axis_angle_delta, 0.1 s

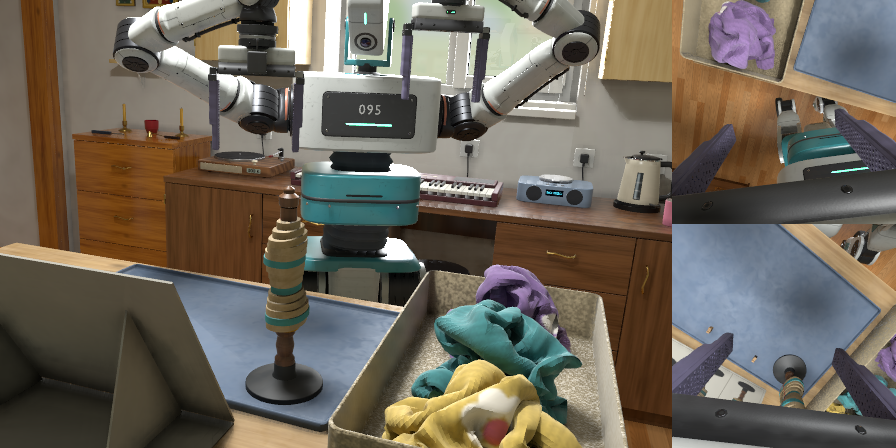R 385 -231 361, 0 0 -100, -4 100 0, 128. L 280 120 455, 0 0 -100, 0 -100 0, 128. Base. Camera 1515 -181 514, -96 8 -25, 8 100 4

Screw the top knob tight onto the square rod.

done
